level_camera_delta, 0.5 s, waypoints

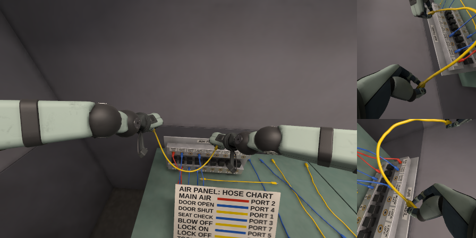R 178 422 377, 28 88 39, -74 -6 67, 3, tips 12 28 104, 13 50 105, 6 38 53, -9 36 46. L -109 321 386, -32 80 51, -76 11 -64, 2, tips 13 -29 104, 13 -50 105, 5 -38 53, -8 -36 47. Base. Camera 1597, 0 58 82, 100 0 0

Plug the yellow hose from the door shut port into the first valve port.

R466539512495472505497t503510497i502490496m500500500r500500500 L512487501502514500498t501489496i502512496m500500500r500501501 B500500500
